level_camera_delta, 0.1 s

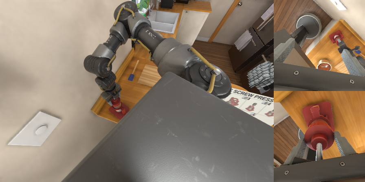R -145 538 277, 0 100 0, 61 0 79, 66. L -253 115 34, 0 100 0, -11 0 99, 110. Base. Head -49 57. Camera 1626, 0 84 54, 100 0 0

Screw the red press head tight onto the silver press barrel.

R499500499501559500490 L499500500 B500500500 E501500
